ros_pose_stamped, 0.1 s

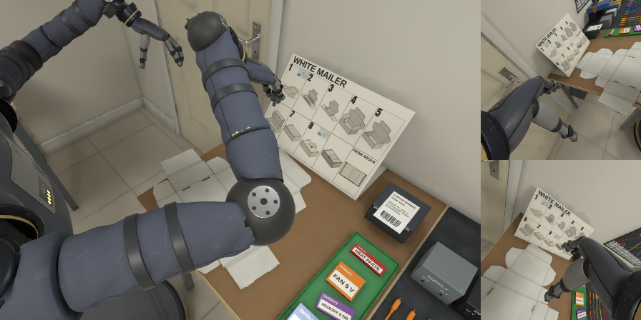R 581 -17 1136, 0 0 -100, 100 0 0, 96, tips 15 -12 123, 21 106 124, 4 106 125, -13 107 122, -28 104 102. L 510 371 1066, -8 -22 -97, -87 49 -5, 96, tips 15 12 123, 21 -106 124, 4 -106 125, -13 -107 122, -28 -104 102. Base. Camera 244 -478 1569, 37 55 -75, 83 -55 1
right_pose: {position: {x: 0.5808, y: -0.0173, z: 1.1356}, orientation: {x: 0.707, y: 0.707, z: 0.000, w: 0.001}}
right_gripper: {position: 0.0960}
right_thumb: {thumb_x: 0.0149, thumb_y: -0.0120, thumb_z: 0.1231}
right_index: {index_x: 0.0211, index_y: 0.1056, index_z: 0.1242}
right_middle: {middle_x: 0.0039, middle_y: 0.1062, middle_z: 0.1253}
right_ring: {ring_x: -0.0125, ring_y: 0.1067, ring_z: 0.1216}
right_little: {little_x: -0.0282, little_y: 0.1044, little_z: 0.1022}
left_pose: {position: {x: 0.5098, y: 0.3712, z: 1.0661}, orientation: {x: 0.497, y: -0.860, z: 0.078, w: 0.089}}
left_gripper: {position: 0.0960}
left_thumb: {thumb_x: 0.0150, thumb_y: 0.0120, thumb_z: 0.1231}
left_index: {index_x: 0.0211, index_y: -0.1056, index_z: 0.1242}
left_middle: {middle_x: 0.0040, middle_y: -0.1062, middle_z: 0.1253}
left_ring: {ring_x: -0.0125, ring_y: -0.1069, ring_z: 0.1215}
left_little: {little_x: -0.0282, little_y: -0.1044, little_z: 0.1022}
base: {forward: 0.0000, left: 0.0000, turn_left: 0.000}

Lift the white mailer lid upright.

right_pose: {position: {x: 0.5807, y: -0.0180, z: 1.1356}, orientation: {x: 0.707, y: 0.707, z: 0.000, w: 0.000}}
left_pose: {position: {x: 0.5438, y: 0.3092, z: 1.0283}, orientation: {x: 0.386, y: -0.914, z: 0.090, w: 0.080}}
